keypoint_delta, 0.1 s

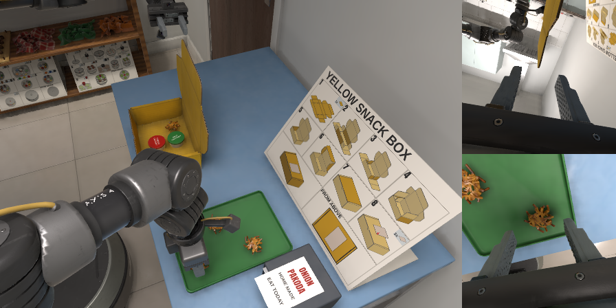R -78 669 274, 3 100 1, 31 0 -95, 64. L -156 467 831, 31 0 -95, 95 9 31, 45. Base. Camera 1528, 0 77 64, 100 0 0

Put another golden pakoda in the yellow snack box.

R500502500500500500500500500 L500500500 B500500500
